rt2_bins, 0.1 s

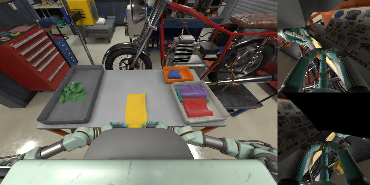R 279 -35 892, 28 84 -47, 15 44 88, 1, tips 0 -8 148, 4 6 147, -7 7 148. L 278 83 892, 32 -83 -46, -17 43 -89, 0, tips 0 8 148, 5 -6 148, -5 -6 148. Base. Head 0 52. Camera 98 0 1487, 61 0 -79, 0 -100 0

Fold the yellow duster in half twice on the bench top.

0 129 127 131 130 138 130 241 128 128 128 128 128 128 128 128 128 129 129 131 126 138 126 236 128 128 128 128 128 128 128 128 128 128 128 128 128 128
